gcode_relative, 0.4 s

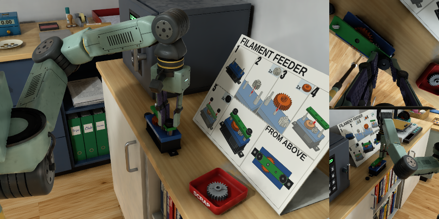R 584 119 961, 1 1 -100, 68 -74 -1, 24. Base. Camera 340 -563 1405, 27 82 -50, 95 -32 0

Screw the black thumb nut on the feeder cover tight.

G91 G1 X0.6 Y-0.6 Z0.0 A-0.1 B-0.1 C-3.5 S0.0
